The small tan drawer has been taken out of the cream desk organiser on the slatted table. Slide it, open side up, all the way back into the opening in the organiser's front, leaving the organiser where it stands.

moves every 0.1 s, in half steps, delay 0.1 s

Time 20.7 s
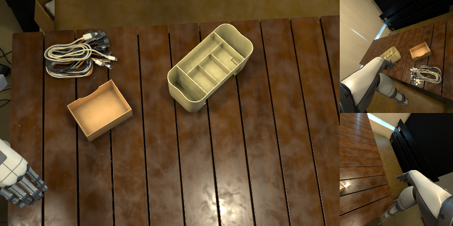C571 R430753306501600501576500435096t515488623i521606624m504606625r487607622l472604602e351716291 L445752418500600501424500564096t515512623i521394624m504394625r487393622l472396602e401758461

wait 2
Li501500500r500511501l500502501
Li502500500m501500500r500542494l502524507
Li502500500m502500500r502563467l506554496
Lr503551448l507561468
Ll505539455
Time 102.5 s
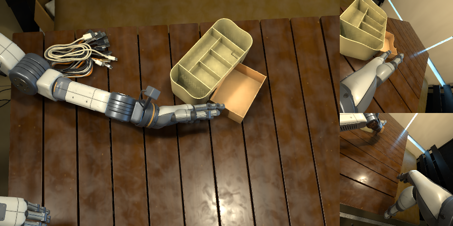C571 R421786289501600501600500495096t515488623i521606624m504606625r487607622l472604602e336762280 L526796333568527431443460428049t569413587i534354593m505343598r478355597l451376582e420794374

L507484486489504485500
L517480491485506479500
L522482495485508477500
L522486497483508479500
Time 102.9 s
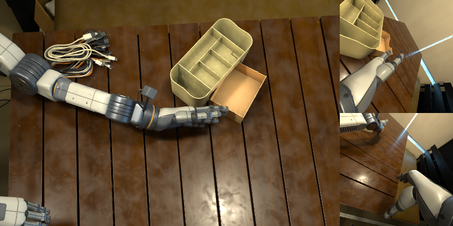C571 R421786289501600501600500495096t515488623i521606624m504606625r487607622l472604602e336762280 L528792331568514428437462433049t569413587i534354593m505343597r478355597l451376582e420795375

L518490501483508483500
L512496505487508487500
L506500504492504492500
hold
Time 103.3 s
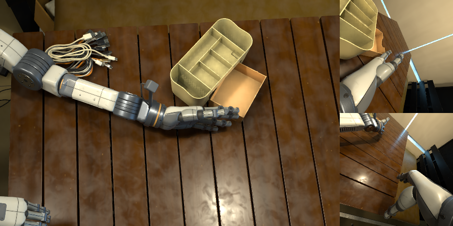C571 R421786289501600501600499495096t515488623i521606624m504606625r487607622l472604602e336762280 L531789331564497423428464441049t569413587i534354593m505343597r478355597l451376582e422795378

hold
hold
hold
L502494506501494512500
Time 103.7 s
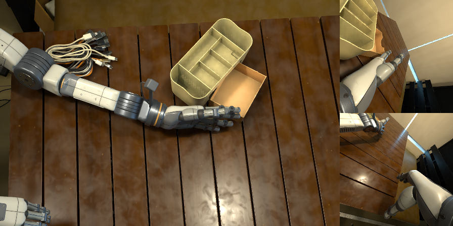C571 R421786289501600501600500495096t515488623i521606624m504606625r487607622l472604602e336762280 L532789331564495423427465442049t569413587i534354593m505343597r478355597l451376582e422795378

L503486512503486524500
L503484516502484528500
L505492520502484526500
L509500521503488522500
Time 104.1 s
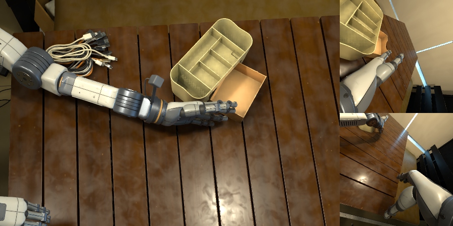C571 R421786289501600501600499495096t515488623i521606624m504606625r487607622l472604602e336762280 L533787334570507429439454435049t569413587i534354593m505343597r478355597l451376582e423790376

L511504517501492516500
L508504508500496508500
L502502502500498502500
hold
